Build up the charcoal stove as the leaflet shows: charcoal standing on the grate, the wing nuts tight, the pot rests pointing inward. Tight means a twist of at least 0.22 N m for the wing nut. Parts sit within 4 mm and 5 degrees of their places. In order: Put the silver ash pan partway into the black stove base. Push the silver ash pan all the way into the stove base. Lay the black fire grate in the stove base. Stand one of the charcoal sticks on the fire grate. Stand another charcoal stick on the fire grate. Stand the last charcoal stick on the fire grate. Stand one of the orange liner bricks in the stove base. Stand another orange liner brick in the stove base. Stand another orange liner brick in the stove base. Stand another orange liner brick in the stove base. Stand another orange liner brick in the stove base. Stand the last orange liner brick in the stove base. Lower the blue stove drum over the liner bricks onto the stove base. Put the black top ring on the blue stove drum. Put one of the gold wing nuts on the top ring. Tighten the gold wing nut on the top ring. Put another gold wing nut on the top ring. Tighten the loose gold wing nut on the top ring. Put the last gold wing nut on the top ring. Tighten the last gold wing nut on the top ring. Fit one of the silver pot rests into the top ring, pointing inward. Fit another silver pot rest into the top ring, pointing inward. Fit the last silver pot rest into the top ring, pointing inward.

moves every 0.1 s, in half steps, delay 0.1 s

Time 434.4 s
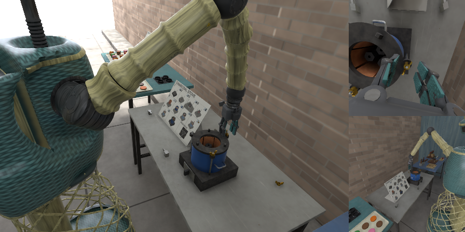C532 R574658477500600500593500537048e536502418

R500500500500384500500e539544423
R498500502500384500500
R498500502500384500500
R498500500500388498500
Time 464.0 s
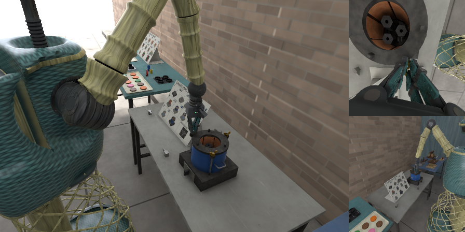C532 R530657479501600500408501460009e499485457

R500500500500382500500
R500500500500384500500
R498500500500384500500
R498500502500384500500e537504457
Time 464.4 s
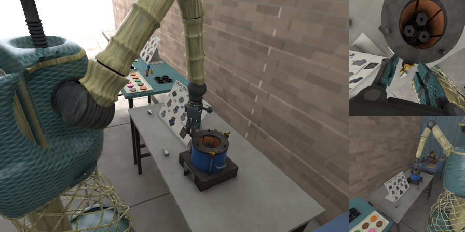C532 R530657479500600501473501404048e506485449

R498498502500382498500e539506453
R500500500500384498500
R500500500500384500500
R500500498498382500500
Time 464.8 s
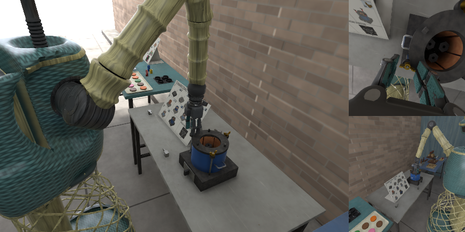C532 R530657479500600501549501413048e512487441

R500500500500382498500e549520437
R498500500500384498500
R498500500500384500500
R500500502500384500500e559540421
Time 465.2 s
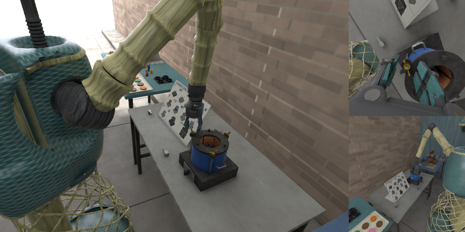C532 R529657479500600501600500495048e526493423

R500500500500386500500
R500498500500388498500e549544433
R498498502500390498500
R498500500500392500500
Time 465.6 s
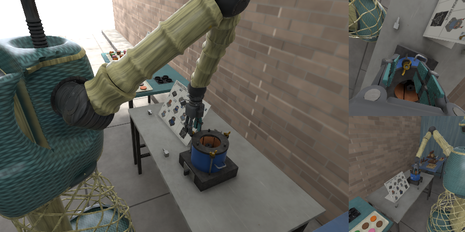C532 R530657479501600501568499573048e537502408

R498500500500394500500e533540452
R500500500500394500500
R500500500500394498500e525536464
R498500502500396498500
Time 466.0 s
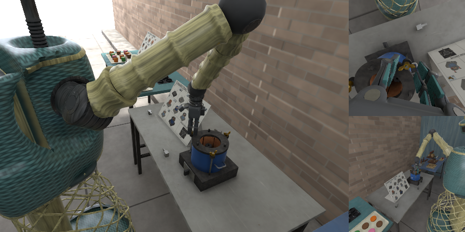C532 R530657479500600501504499600048e542509401

R498500500500398500500e518530472
R500500500500398500500e518530472
R500500500500398500500e516530476
R498500500500400500500
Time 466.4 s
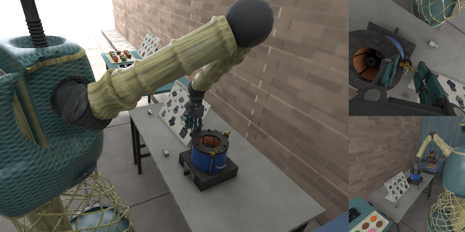C532 R530657479500600501432500573048e546515394

R498500502500398498462e512524482
R498500500500424498500
R498500500500466500500
hold
